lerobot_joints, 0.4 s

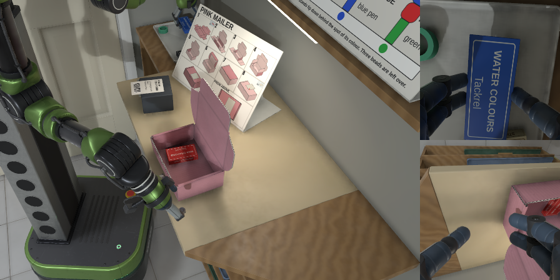R joints 36 -11 111 13 -64 -149, 437 -362 132, 30 43 -85, -55 81 21, 43, tips 0 -31 145, 12 29 146, -12 29 146. L joints 59 15 71 23 -52 131, 377 684 56, -6 13 -99, 93 37 0, 45, tips 0 31 145, 12 -31 147, -12 -31 146. Torso joints 707. Base. Camera 542 -976 961, -2 71 -70, 100 4 1
{"right_j1.pos": 36.3, "right_j2.pos": -11.1, "right_j3.pos": 111.2, "right_j4.pos": 12.7, "right_j5.pos": -64.1, "right_j6.pos": -148.8, "right_grip.pos": 34, "right_thumb_x.pos": 0.0, "right_thumb_y.pos": -31.2, "right_thumb_z.pos": 145.3, "right_index_x.pos": 11.5, "right_index_y.pos": 29.3, "right_index_z.pos": 146.5, "right_middle_x.pos": -11.5, "right_middle_y.pos": 29.4, "right_middle_z.pos": 146.5, "left_j1.pos": 59.2, "left_j2.pos": 15.1, "left_j3.pos": 71.4, "left_j4.pos": 22.8, "left_j5.pos": -51.6, "left_j6.pos": 130.9, "left_grip.pos": 36, "left_thumb_x.pos": 0.0, "left_thumb_y.pos": 30.9, "left_thumb_z.pos": 144.7, "left_index_x.pos": 11.5, "left_index_y.pos": -31.2, "left_index_z.pos": 146.5, "left_middle_x.pos": -11.5, "left_middle_y.pos": -31.2, "left_middle_z.pos": 146.3, "t1.pos": 707.1, "forward.pos": 0.0, "left.pos": 0.0, "turn_left.pos": 0.0}

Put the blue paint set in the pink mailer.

{"right_j1.pos": 36.3, "right_j2.pos": -11.2, "right_j3.pos": 111.3, "right_j4.pos": 12.7, "right_j5.pos": -64.1, "right_j6.pos": -148.8, "right_grip.pos": 34, "right_thumb_x.pos": 0.0, "right_thumb_y.pos": -30.3, "right_thumb_z.pos": 144.7, "right_index_x.pos": 11.5, "right_index_y.pos": 28.8, "right_index_z.pos": 145.9, "right_middle_x.pos": -11.5, "right_middle_y.pos": 29.2, "right_middle_z.pos": 146.3, "left_j1.pos": 54.3, "left_j2.pos": 0.9, "left_j3.pos": 101.4, "left_j4.pos": 16.7, "left_j5.pos": -71.2, "left_j6.pos": 133.9, "left_grip.pos": 24, "left_thumb_x.pos": 0.0, "left_thumb_y.pos": 18.2, "left_thumb_z.pos": 141.8, "left_index_x.pos": 11.5, "left_index_y.pos": -20.5, "left_index_z.pos": 144.5, "left_middle_x.pos": -11.5, "left_middle_y.pos": -20.6, "left_middle_z.pos": 144.3, "t1.pos": 707.1, "forward.pos": 0.0, "left.pos": -0.1, "turn_left.pos": 0.0}
